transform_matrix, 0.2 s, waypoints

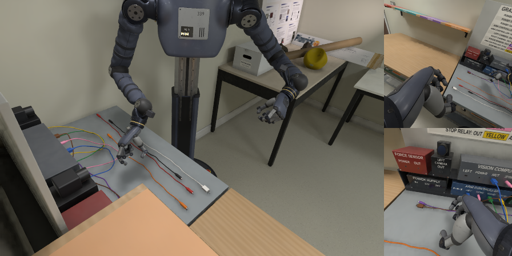R 425 -236 122, 43 25 -87, 52 -85 1, 38, tips 15 11 114, 15 83 116, 7 43 74, -10 40 66, -21 39 60. L 359 253 294, -12 -75 -65, -99 16 -1, 13, tips 17 -27 107, 17 -67 108, 6 -44 74, -10 -40 66, -21 -39 60. Base. Camera 1105 -101 786, -80 10 -59, 8 99 6
right matrix: 0.736 0.524 0.430 0.425 0.458 -0.852 0.253 -0.236 0.499 0.010 -0.867 0.122; gripper: 0.038; thumb: 0.015 0.011 0.114; index: 0.015 0.083 0.116; middle: 0.007 0.043 0.074; ring: -0.010 0.040 0.066; little: -0.021 0.039 0.060
left matrix: -0.106 -0.987 -0.117 0.359 -0.640 0.158 -0.752 0.253 0.761 -0.005 -0.649 0.294; gripper: 0.013; thumb: 0.017 -0.027 0.107; index: 0.017 -0.067 0.108; middle: 0.006 -0.044 0.074; ring: -0.010 -0.040 0.066; little: -0.021 -0.039 0.060
base: 0.000 0.000 0.000

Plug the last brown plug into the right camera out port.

right matrix: 0.730 0.534 0.428 0.458 0.465 -0.846 0.261 -0.219 0.501 0.008 -0.865 0.112; gripper: 0.044; thumb: 0.015 0.007 0.121; index: 0.015 0.087 0.122; ring: -0.010 0.041 0.065
left matrix: -0.100 -0.989 -0.109 0.359 -0.640 0.147 -0.754 0.253 0.762 -0.005 -0.648 0.294; thumb: 0.017 -0.026 0.107; index: 0.018 -0.068 0.108; ring: -0.010 -0.040 0.067
base: 0.000 0.000 -0.001
